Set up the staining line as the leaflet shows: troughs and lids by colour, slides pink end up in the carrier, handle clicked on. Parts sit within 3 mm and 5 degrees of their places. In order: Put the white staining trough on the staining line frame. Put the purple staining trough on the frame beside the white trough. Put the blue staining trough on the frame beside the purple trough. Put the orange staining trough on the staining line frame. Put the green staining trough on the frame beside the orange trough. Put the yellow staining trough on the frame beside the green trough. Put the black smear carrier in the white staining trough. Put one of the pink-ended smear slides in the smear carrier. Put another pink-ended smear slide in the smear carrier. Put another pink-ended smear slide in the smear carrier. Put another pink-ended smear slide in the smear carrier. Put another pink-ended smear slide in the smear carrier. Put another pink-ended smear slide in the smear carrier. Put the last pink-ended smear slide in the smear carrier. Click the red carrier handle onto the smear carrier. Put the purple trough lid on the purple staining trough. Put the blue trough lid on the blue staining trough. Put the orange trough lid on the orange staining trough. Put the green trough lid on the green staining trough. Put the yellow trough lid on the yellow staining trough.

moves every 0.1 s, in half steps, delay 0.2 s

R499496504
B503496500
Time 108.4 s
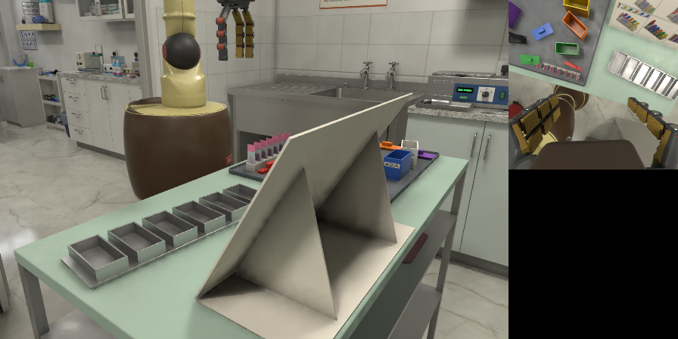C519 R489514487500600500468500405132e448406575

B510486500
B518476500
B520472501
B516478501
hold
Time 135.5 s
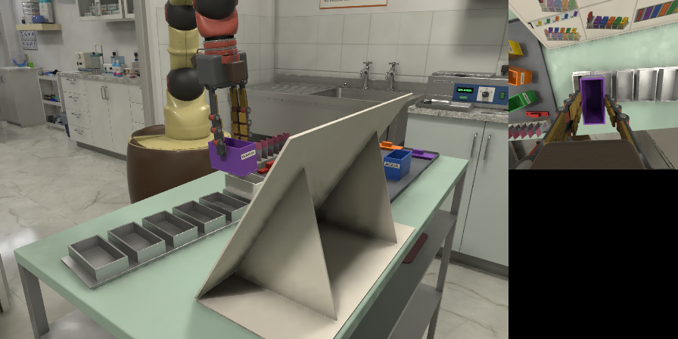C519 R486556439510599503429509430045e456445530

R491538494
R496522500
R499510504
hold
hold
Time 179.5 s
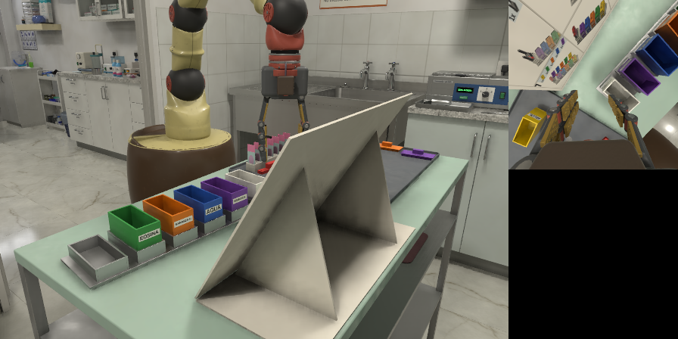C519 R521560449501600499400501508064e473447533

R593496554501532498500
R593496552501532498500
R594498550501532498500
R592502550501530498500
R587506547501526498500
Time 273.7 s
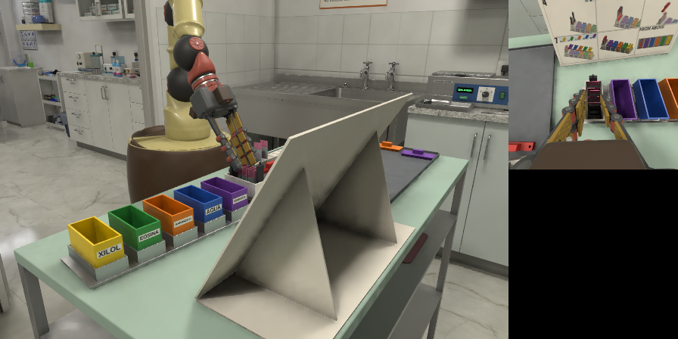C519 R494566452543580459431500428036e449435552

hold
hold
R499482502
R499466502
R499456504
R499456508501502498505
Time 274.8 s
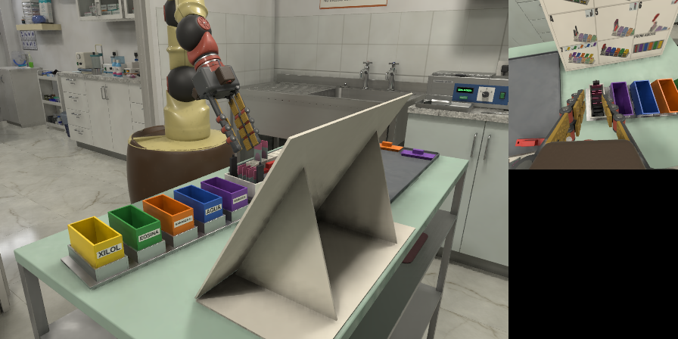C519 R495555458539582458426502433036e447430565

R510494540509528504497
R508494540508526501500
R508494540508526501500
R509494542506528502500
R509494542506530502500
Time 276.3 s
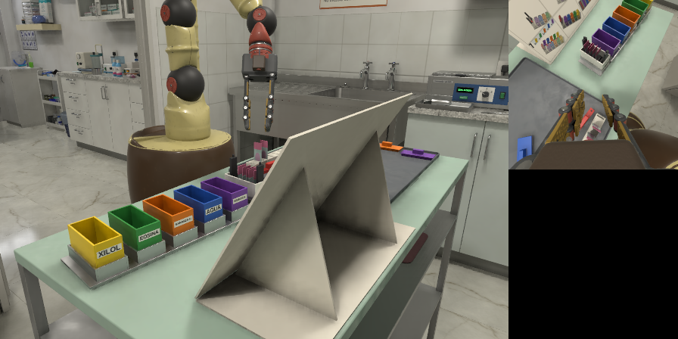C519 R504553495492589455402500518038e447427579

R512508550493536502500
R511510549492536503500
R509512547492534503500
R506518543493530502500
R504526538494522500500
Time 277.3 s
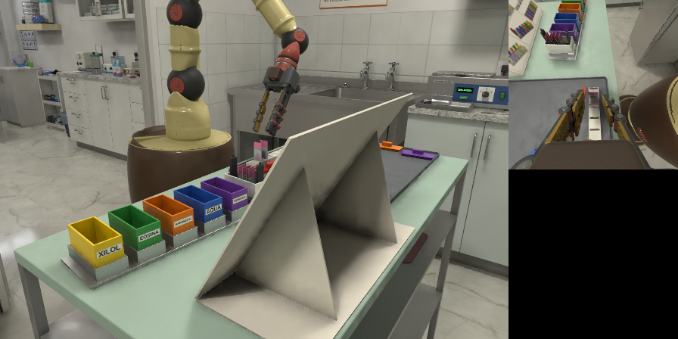C519 R509562517466582455421502562038e464430574

R497498501500500500500
hold
R498498499
hold
hold
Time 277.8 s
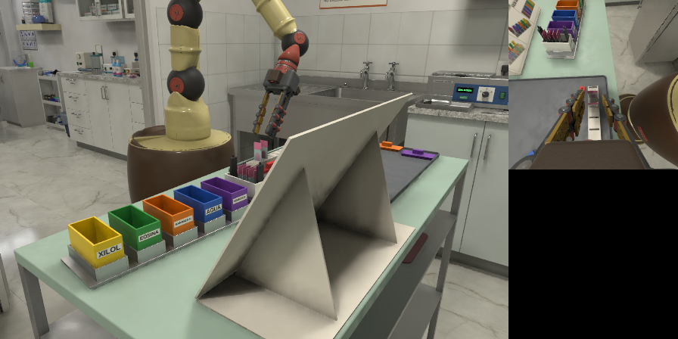C519 R509563517466583455421502562038e464430574

R497498497
hold
R497498497
hold
hold
R498506499499500502500
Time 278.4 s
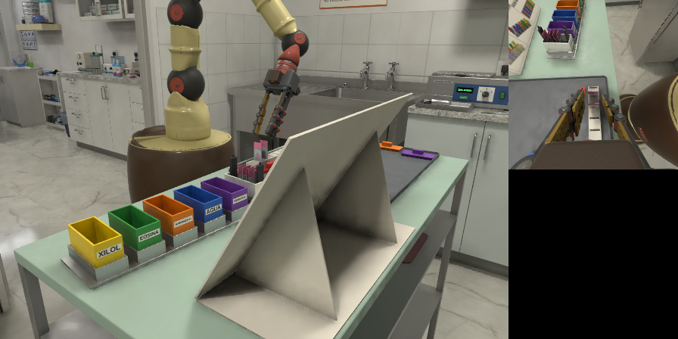C519 R509563516466583455421502562038e464430574

R498514499
R498522499
R498524499
R497520501
R497512501
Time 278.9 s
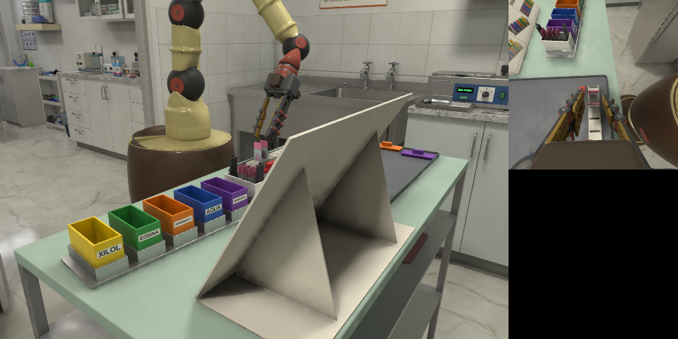C519 R509567516465582455422501562038e469432572

hold
R498500499
R498498499500500500480
hold
hold
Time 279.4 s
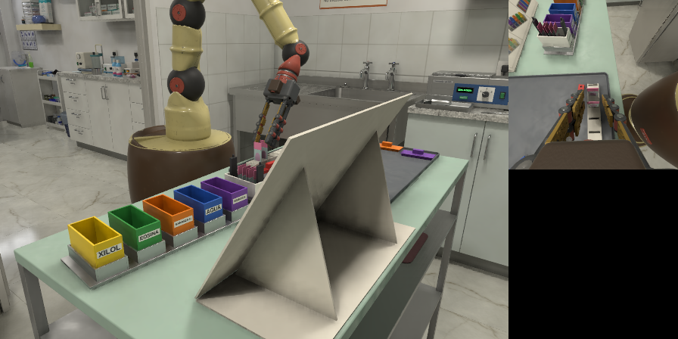C519 R509570516465582455421501562038e471432572

hold
hold
hold
hold
hold
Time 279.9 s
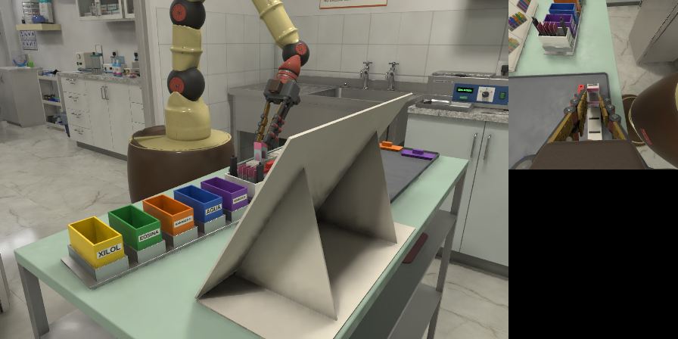C519 R509570516465582455421501562026e471432572

R498498499500500500492
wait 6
R498482499
R498464499
R496440499
R495424496500498500500
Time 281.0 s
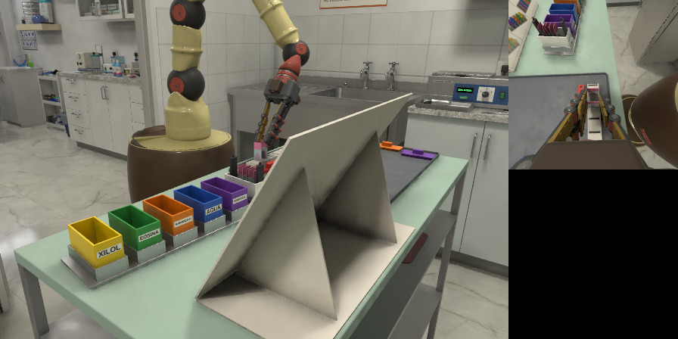C519 R509567516465582454421501562025e468431573

R494426487503490499500
R492440477506482500500
R490454466508474501500
R490462460508466501500
R487470456506464500500
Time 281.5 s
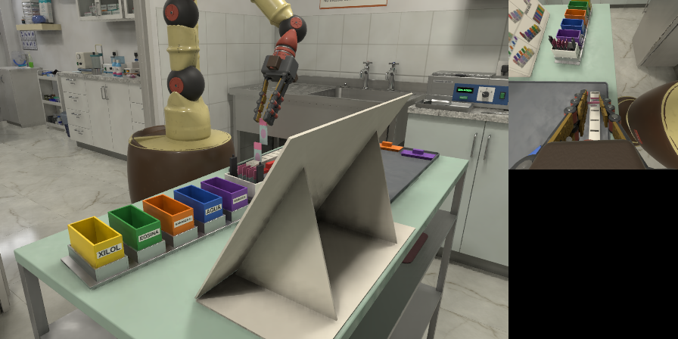C519 R508551513470584454416500554025e452428578

R486472454506464500500
R484476453504462500500
R485480451504462500500
R485482451502462501500
R486484449500464500500
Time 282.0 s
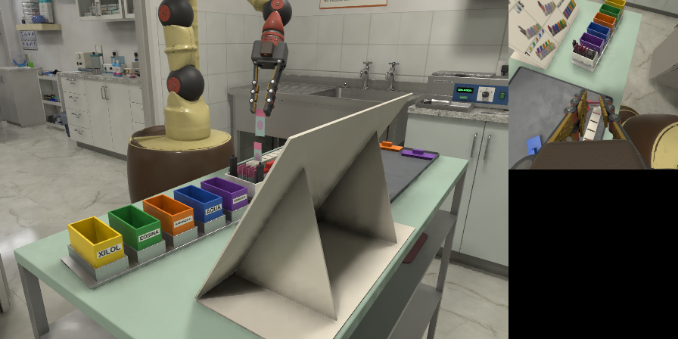C519 R505544501486587453403497522025e441427584

R486486449499464502500
R486488449497462501500
R483490450497462501500
R483492450496462500500
R485494451496464500500
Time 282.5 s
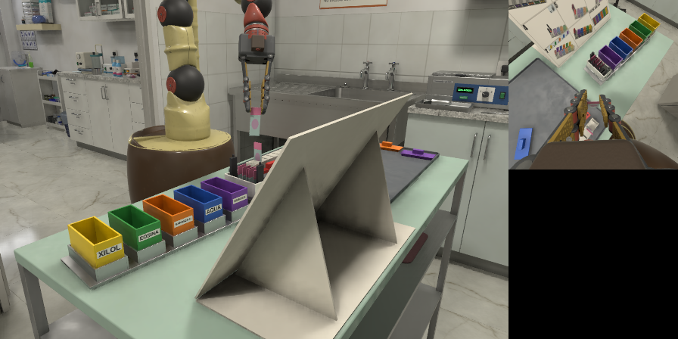C519 R502540486503587451401496487025e439427587

R485494451494464500500
R486496449491464501500
R483498450490464503500
R484500455490468503500
R484502459491470501500
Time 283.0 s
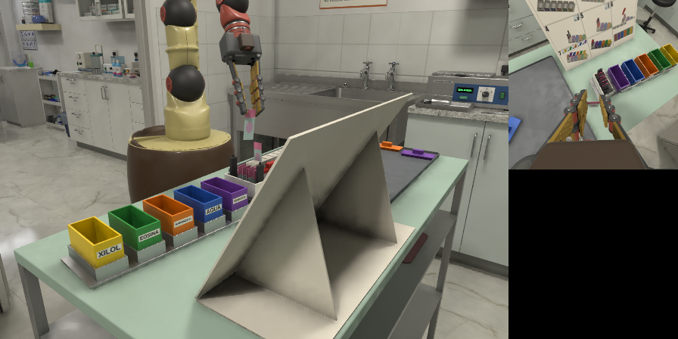C519 R498540472519585451411494455025e442427584

R486504460491472501500
R486506460488472502500
R487512463488476502500
R487520467491482501500
R490522477496490500500
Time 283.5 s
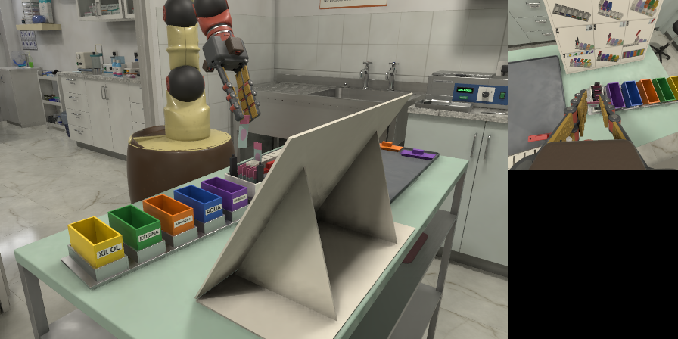C519 R495542461532581451426489433025e445427576

R495520491
R499514504
R500504506
hold
hold
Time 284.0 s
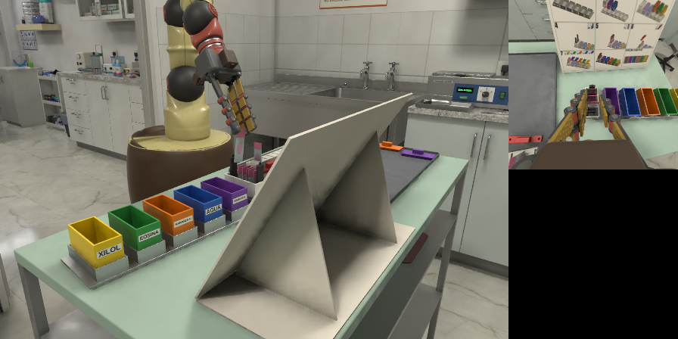C519 R493547456535580451430487429025e446429571

hold
hold
hold
R500496506
hold
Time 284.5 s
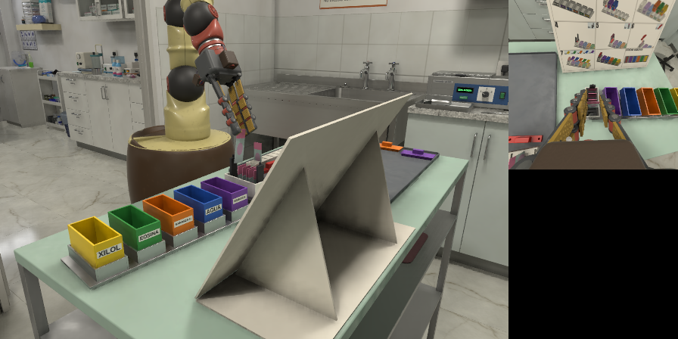C519 R493547456535580451431487429025e446429570

hold
hold
R499504502498500499500
R500512500
R499524502
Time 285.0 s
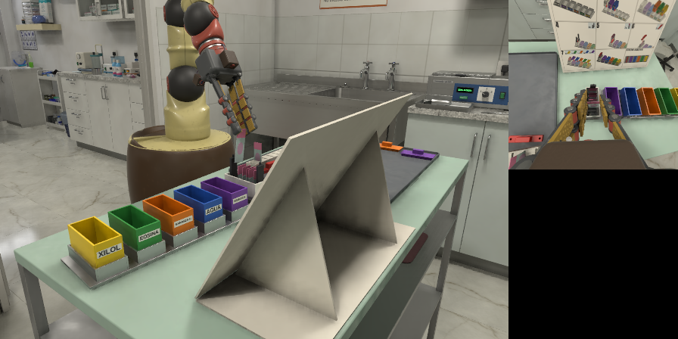C519 R493548457535579450431486429025e446429570

R497532501
R497536503
R499534504
R499524504
R499516504
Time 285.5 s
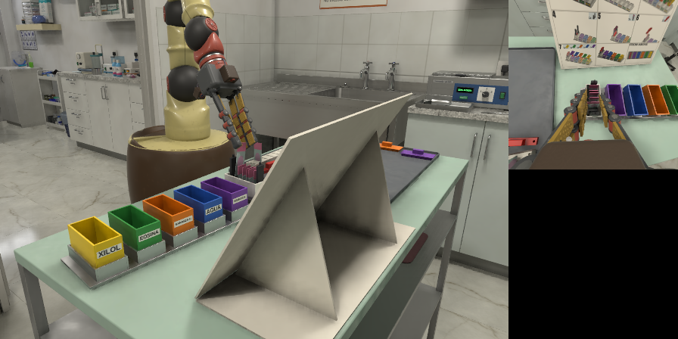C519 R494557456535579450431486429025e447432566

R499510504
R499506504
R499502504
R500500504
hold
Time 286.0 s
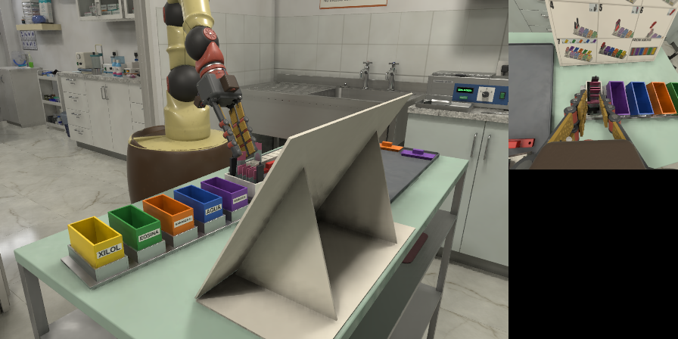C519 R494560456535579450430486429025e448434564

R499498502503500497500
R493498497510500491500
R488502493514500486500
R488508491511500487500
R491514494507500492500
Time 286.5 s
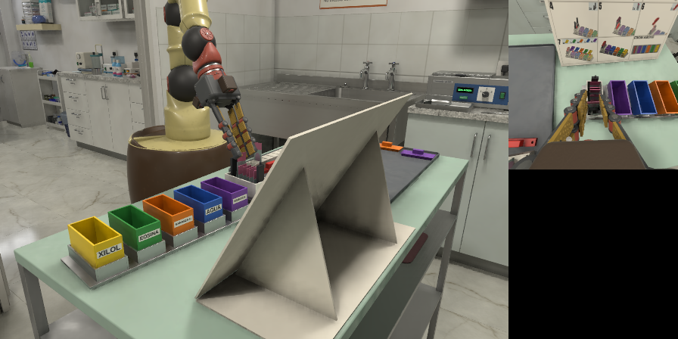C519 R493561456540580455430495429025e447434561

R496518500
R497516501
R499510504
R499504504
hold
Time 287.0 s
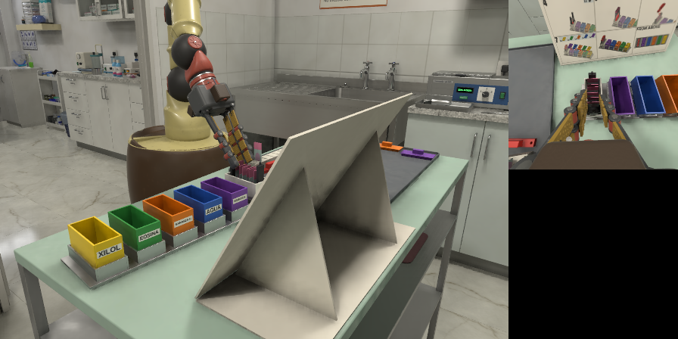C519 R492566454543580458430499429025e448437557

hold
R499498502500500500514
R499498502500500500511
hold
hold
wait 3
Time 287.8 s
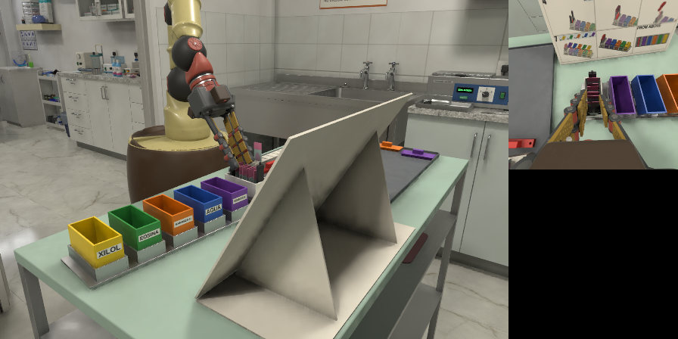C519 R492566454543580457430499429025e448437556

hold
hold
hold
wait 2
R499482502
R499468502
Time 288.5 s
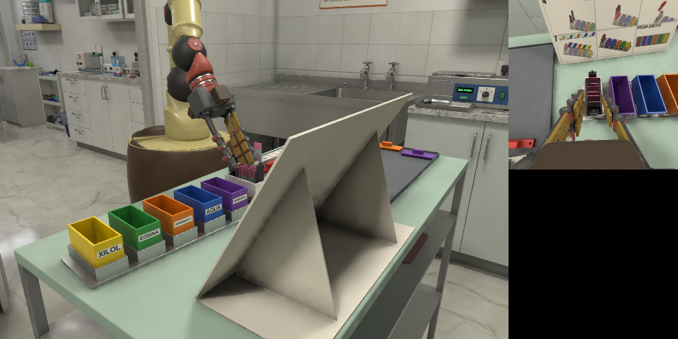C519 R492566454543580458430499429036e448437556

R499456504
R499454508500502500505
R503460519504508501500
R506470533508516501500
R509480542510524502500
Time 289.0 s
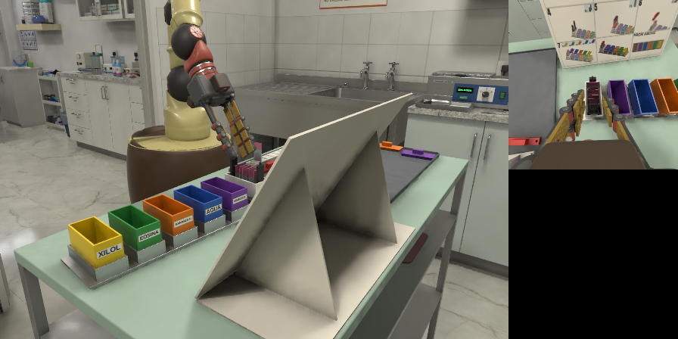C519 R492557455542580457429499430036e447433563

R508486544509530504505
R507490542509528504500e501478524
R508492535510526502497
R508492533508526501500
R508496535506526502500
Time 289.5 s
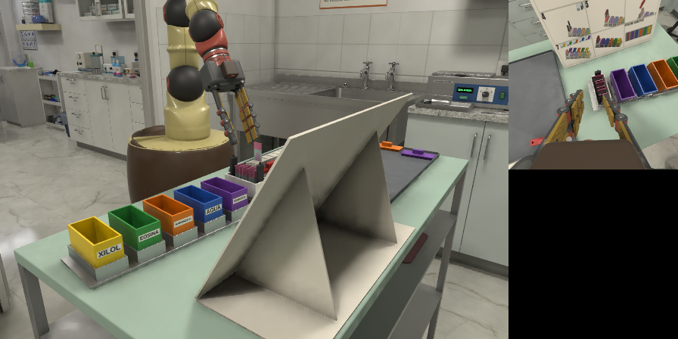C519 R494554466530585456415503448041e447427572

R508494535506526502507
R507494537506526502500
R506496539506530502500
R507498542506534502500
R508498544504536501500
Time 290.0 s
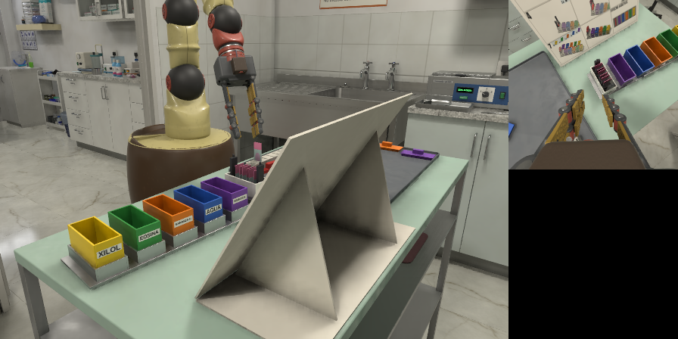C519 R497553475517588455405503470038e446426577

R508498546503536503500
R508498546501536503500
R508500546499538502500
R508500546499538502500
R509500547497536501500
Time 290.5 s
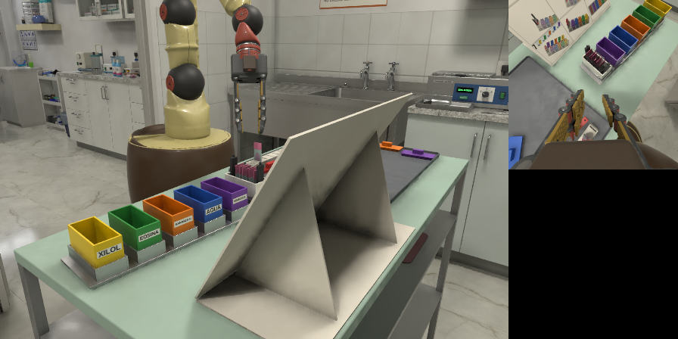C519 R499553487499589454400500503038e445427579

R508502546497536503500
R508506546495536502500
R508508544493536502500
R507510542493536502500
R508510540492534503500
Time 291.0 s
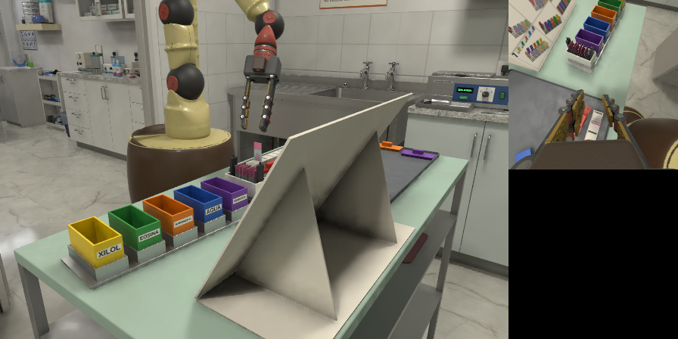C519 R502555499481586453407499536038e450427577

R507514537492530503500
R506522535493522502500
R502526527496516500500
R499524514498508499500
R499516504
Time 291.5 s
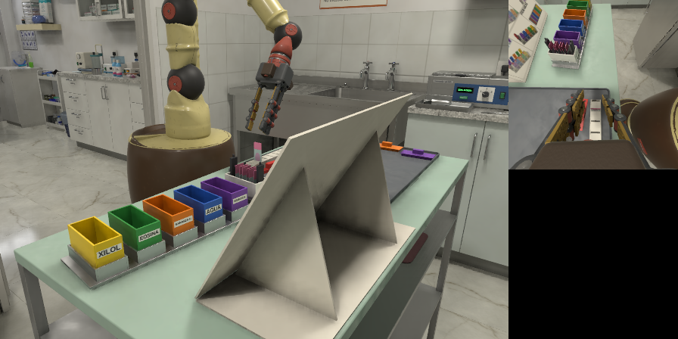C519 R504559510467582454420501560038e461430574

hold
R498500499
hold
hold
hold
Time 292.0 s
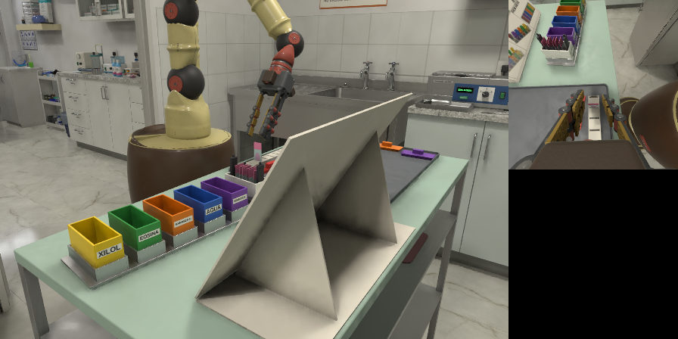C519 R505563511466582454421502561038e463430573

hold
R496498499
hold
R496498499
hold
R498498499
hold
R498504499
R497512497502502501500
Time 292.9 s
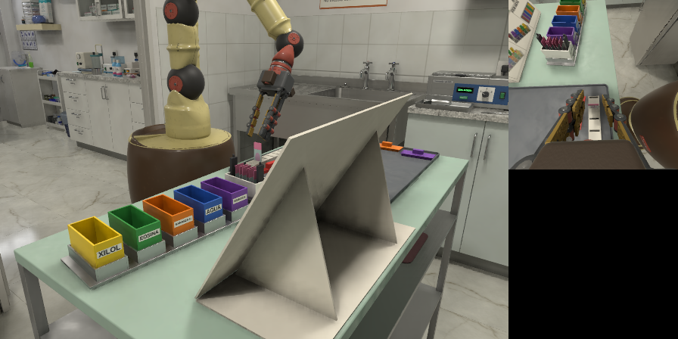C519 R504563510466582454421502561038e463430573

R497520497
R499526497
R498522499
R497514501
hold
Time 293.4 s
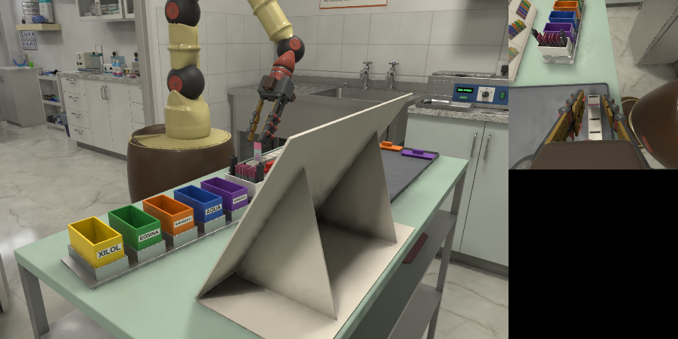C519 R504568510465582455422501562038e468432570

R497500501
R498498499500500500480
hold
hold
hold
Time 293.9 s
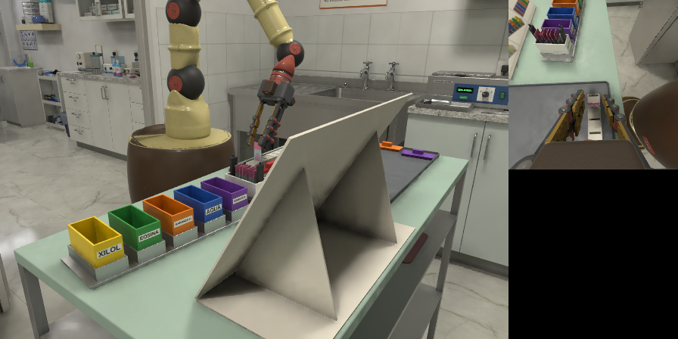C519 R504570510465582455422501562038e468432570

hold
hold
hold
hold
hold
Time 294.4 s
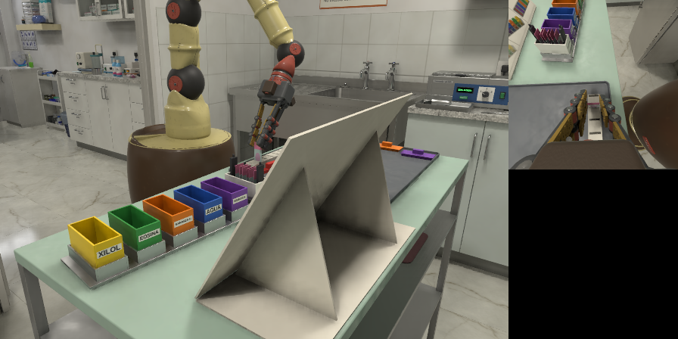C519 R504570510465582455422501562025e468432570

R497498501500500500492
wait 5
R498482499
R498464499502498501500
R497442497503494499500
R496430490505486498500
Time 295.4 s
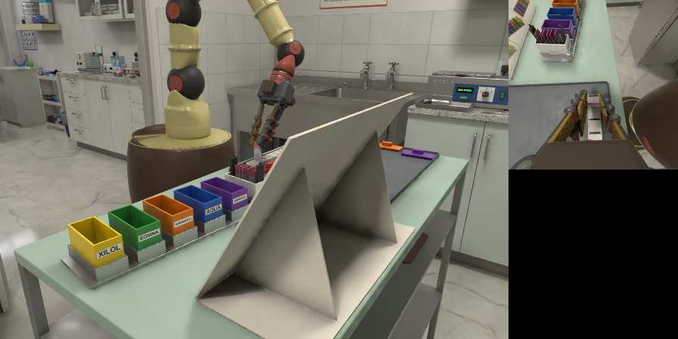C519 R504567510465582455421500562025e466431571

R494434483507478498500
R493446476509470499500
R493456469509464499500
R491460464507464498500
R488464461505464498500
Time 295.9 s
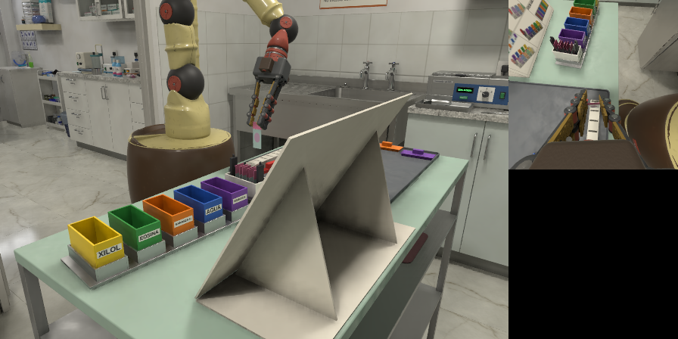C519 R503552506475586455411498545025e448427579

R489466457503462497500
R487470456503462499500
R486472454503462499500
R486474454501462498500
R487478452498462499500
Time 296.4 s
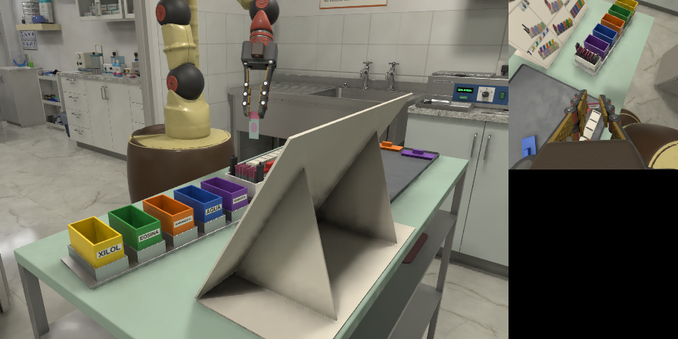C519 R501544494493588454401498512025e439426586

R485480451496462499500
R485484451496462499500
R485486451494462498500
R485486451492462499500
R483488450492464499500
